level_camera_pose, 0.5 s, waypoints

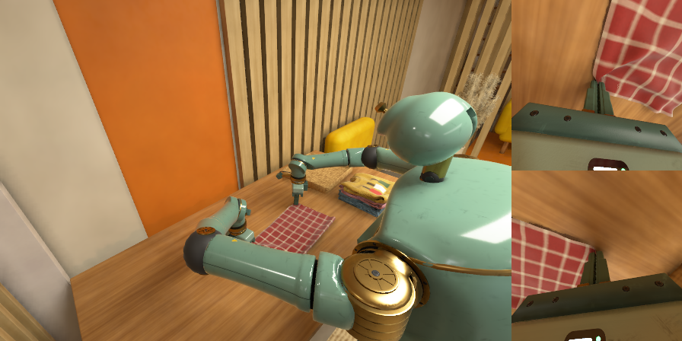R 146 699 899, -4 100 4, 11 -3 99, 2. L -99 704 611, 2 100 -2, 80 -3 -59, 2. Base. Camera 1477, -3 50 87, 100 6 0
R537675475496600504511497599002 L475676403502600498580497441002 B500500500

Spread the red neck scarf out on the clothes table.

R537675475496600504511497599000 L476677402502600497580497441000
